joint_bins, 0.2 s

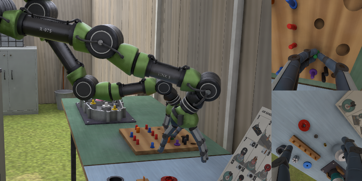R joints 3 73 3 11 -114 18, 707 -237 133, 0 -1 -100, 94 -34 0, 126, tips 0 -75 146, 12 74 147, -12 74 147. L joints -1 27 75 -15 -70 -155, 675 228 41, -8 -3 -100, 92 38 -9, 0, tips 0 10 145, 12 -6 147, -12 -9 146. Torso joints 655. Base. Camera 668 -1392 567, -10 97 -20, 99 11 3

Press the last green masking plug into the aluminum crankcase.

128 128 128 128 128 128 255 128 128 128 128 128 128 128 128 128 128 128 132 128 123 127 0 128 128 128 128 128 128 128 128 128 128 128 128 128
